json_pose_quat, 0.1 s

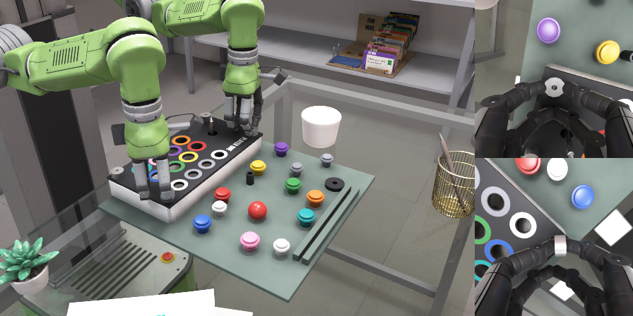R 442 -158 74, 1 0 -100, 68 -73 0, 4, tips 18 -3 144, 18 18 144, -18 3 145, -18 -6 145. L 446 118 69, 0 -1 -100, 22 -97 1, 17, tips 18 16 145, 18 -16 146, -18 -5 145, -18 4 145. Base. Camera 912 -600 551, -47 69 -55, 84 55 -2
{"right": {"position": [0.442, -0.158, 0.074], "rotation": [0.001, -0.931, -0.366, -0.003], "gripper": 0.004, "thumb": [0.018, -0.003, 0.144], "index": [0.018, 0.018, 0.144], "middle": [-0.018, 0.003, 0.145], "ring": [-0.018, -0.006, 0.145]}, "left": {"position": [0.446, 0.118, 0.069], "rotation": [0.003, 0.994, 0.112, 0.000], "gripper": 0.017, "thumb": [0.018, 0.016, 0.145], "index": [0.018, -0.016, 0.146], "middle": [-0.018, -0.005, 0.145], "ring": [-0.018, 0.004, 0.145]}, "base": [0.000, 0.000, 0.000]}

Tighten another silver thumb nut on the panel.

{"right": {"position": [0.438, -0.152, 0.067], "rotation": [0.002, -0.983, -0.182, 0.001], "gripper": 0.000, "thumb": [0.019, 0.016, 0.133], "index": [0.016, -0.017, 0.125], "middle": [-0.018, -0.031, 0.120], "ring": [-0.018, 0.028, 0.121]}, "left": {"position": [0.447, 0.125, 0.069], "rotation": [0.003, 0.996, -0.084, -0.001], "gripper": 0.002, "thumb": [0.018, -0.009, 0.132], "index": [0.018, 0.021, 0.124], "middle": [-0.018, 0.029, 0.121], "ring": [-0.018, -0.030, 0.119]}}
